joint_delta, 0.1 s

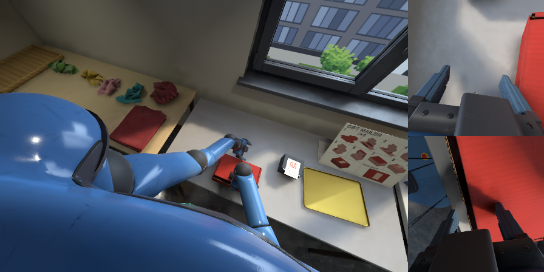R joints -33 0 88 -1 -85 -58, 389 -24 863, 5 1 -100, 100 2 5, 70. L joints -16 29 34 38 -39 -104, 615 -26 845, 35 -50 -80, -92 -2 -39, 94. Torso joints 834. Base. Camera 93 30 1746, 48 23 -85, 43 -90 0

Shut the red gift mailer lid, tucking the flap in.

R502506482503506498499 L500501498501500499500 B500500500
